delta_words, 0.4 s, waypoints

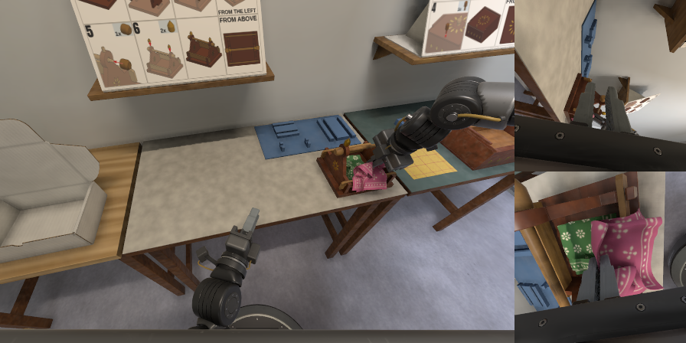R 373 497 451, -7 94 32, 22 33 -92, 3. L -8 493 262, 34 9 94, 3 -100 8, 15. Base. Head 0 50. Camera 599, 0 77 64, 100 0 0

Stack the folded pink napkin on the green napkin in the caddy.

R left 2 down 10 away 10 tipaway 6 tipleft 2 close 3 L right 0 B500500500
